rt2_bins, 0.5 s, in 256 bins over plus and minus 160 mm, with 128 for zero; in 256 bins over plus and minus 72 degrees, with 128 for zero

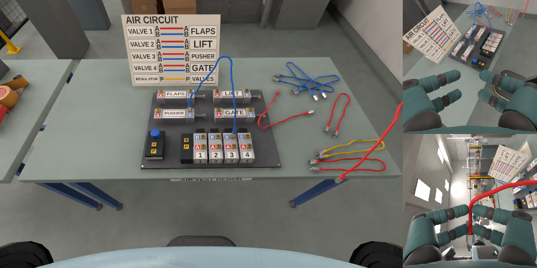R 333 -414 1360, 64 77 -1, -1 0 -100, 3, tips 19 -8 108, 19 11 108, -19 11 108, -19 -10 107. L 380 381 1241, 45 -60 -66, -86 -50 -13, 26, tips 19 21 109, 19 -21 109, -19 -21 109, -19 21 109. Base. Head 0 57. Camera 120 0 1479, 54 0 -84, 0 -100 0

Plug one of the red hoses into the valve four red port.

0 130 128 127 128 128 128 255 128 128 128 128 128 128 128 128 128 128 128 128 130 128 128 128 128 128 195 128 128 128 128 128 128 128 128 128 128 128 128 228 113 128 128 128
